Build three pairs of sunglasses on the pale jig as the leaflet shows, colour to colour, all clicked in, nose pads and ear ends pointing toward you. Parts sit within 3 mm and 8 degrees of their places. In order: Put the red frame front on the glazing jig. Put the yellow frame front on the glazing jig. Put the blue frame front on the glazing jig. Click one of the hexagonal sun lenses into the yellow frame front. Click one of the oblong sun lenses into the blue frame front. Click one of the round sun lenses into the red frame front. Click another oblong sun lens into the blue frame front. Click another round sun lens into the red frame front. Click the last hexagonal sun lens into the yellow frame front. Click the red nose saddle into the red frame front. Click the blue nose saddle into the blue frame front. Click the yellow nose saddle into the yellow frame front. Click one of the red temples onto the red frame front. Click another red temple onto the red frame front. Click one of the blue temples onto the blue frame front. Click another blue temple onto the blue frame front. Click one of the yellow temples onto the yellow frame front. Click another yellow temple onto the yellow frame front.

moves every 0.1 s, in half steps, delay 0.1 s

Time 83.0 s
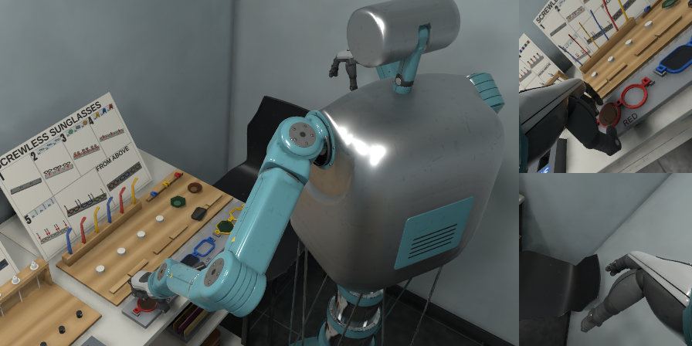C541 R581746632500600500455500589096t515488623i521606624m504606625e630752583 L456817478501600503584501445031t515485607i516421608m506456574e506721418

L519506487
L510508493
L502510498
L500510500
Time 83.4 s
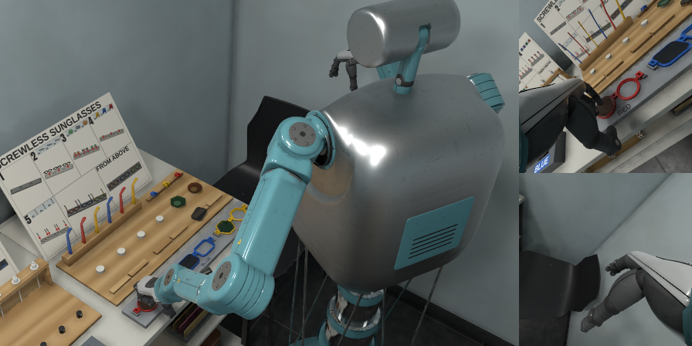C541 R581746632500600500455500589096t515488623i521606624m504606625e630752583 L459818476501600503584501445031t515485607i516421608m506456574e509721417

L500508500
L502508500
hold
Li500500501
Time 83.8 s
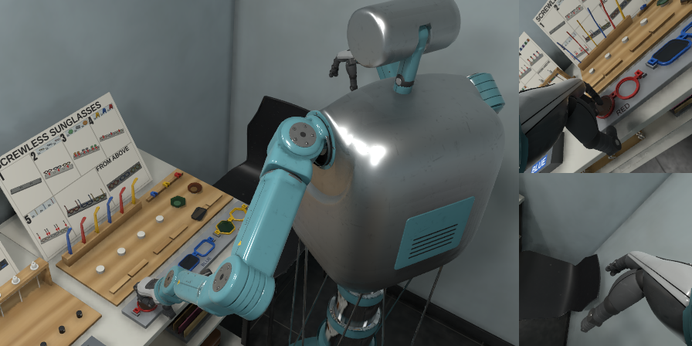C541 R581746632500600500455500589096t515488623i521606624m504606625e630752583 L459819476501600504584501445031t515485607i516421607m506456574e510722417

L500498498
L500488498i500500502
L500478500
L500472500
